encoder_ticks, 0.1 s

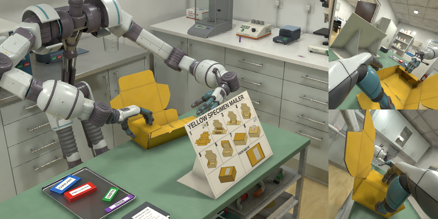R joints 104 56 -119 107 -5 22 73, 600 -92 958, 10 47 -88, 17 86 48, 74, tips 21 11 153, 30 105 155, 6 105 154. L joints 50 42 -32 76 120 -73 -18, 685 208 971, -47 -73 -50, -78 60 -14, 119, tips 21 14 152, 30 -129 154, 6 -130 154. Torso joints 529. Base. Camera 1962 -1328 1905, -63 65 -42, 72 69 -2
3231,2687,692,3271,1986,2299,2879,74,21,11,153,30,105,155,6,105,154,2619,2525,1682,2913,3417,1218,1847,119,21,14,152,30,-129,154,6,-130,154,529,0,0,2048

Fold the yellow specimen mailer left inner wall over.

3235,2685,685,3269,1983,2298,2884,59,21,11,153,30,105,155,6,97,154,2578,2532,1698,2932,3421,1275,1879,119,21,14,152,30,-130,154,6,-130,154,529,0,0,2048
